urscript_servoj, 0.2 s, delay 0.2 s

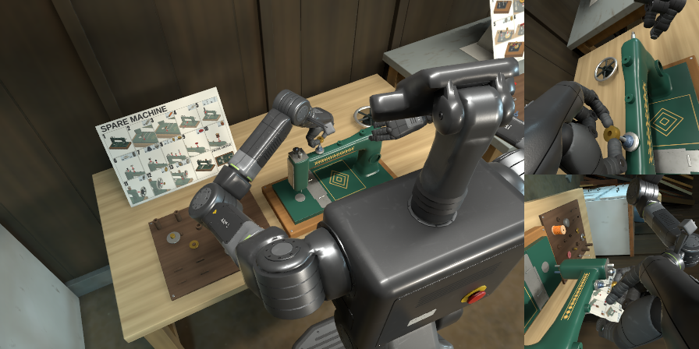R joints 8 62 -7 122 -74 53 86, 400 -213 280, 66 32 -68, -27 94 19, 10, tips 15 29 124, 15 64 125, 6 43 75, -10 40 66, -22 39 59. L joints 62 14 -58 93 58 -74 1, 472 -74 255, 5 -2 -100, -44 90 -4, 7, tips 18 -31 107, 18 -61 108, 7 -45 62, -10 -43 55, -22 -42 51. Torso joints 371. Base. Camera -245 318 1036, 64 -18 -75, -36 -93 -8
servoj([0.1375, 1.0891, -0.1188, 2.1256, -1.2852, 0.9214, 1.4923]) # right
rq_move(229) # right
set_thumb([0.015, 0.029, 0.124]) # right
set_index([0.015, 0.064, 0.125]) # right
set_middle([0.006, 0.043, 0.075]) # right
set_ring([-0.010, 0.040, 0.066]) # right
set_little([-0.022, 0.039, 0.059]) # right
servoj([1.0759, 0.2357, -1.0197, 1.6298, 1.0196, -1.2895, 0.0182]) # left
rq_move(237) # left
set_thumb([0.018, -0.031, 0.107]) # left
set_index([0.018, -0.061, 0.108]) # left
set_middle([0.007, -0.045, 0.062]) # left
set_ring([-0.010, -0.043, 0.055]) # left
set_little([-0.022, -0.042, 0.051]) # left
set_torso([0.371])
set_base([0.000, 0.000, 0.0000])

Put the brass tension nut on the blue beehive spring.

rq_move(228) # right
set_thumb([0.015, 0.030, 0.124]) # right
set_index([0.015, 0.065, 0.126]) # right
set_ring([-0.010, 0.040, 0.065]) # right
servoj([1.0702, 0.2402, -1.0256, 1.6373, 1.0036, -1.2808, 0.0172]) # left
rq_move(255) # left
set_thumb([0.017, -0.034, 0.105]) # left
set_index([0.019, -0.054, 0.105]) # left
set_ring([-0.010, -0.044, 0.055]) # left
set_little([-0.021, -0.041, 0.051]) # left
set_base([0.000, 0.000, -0.0003])
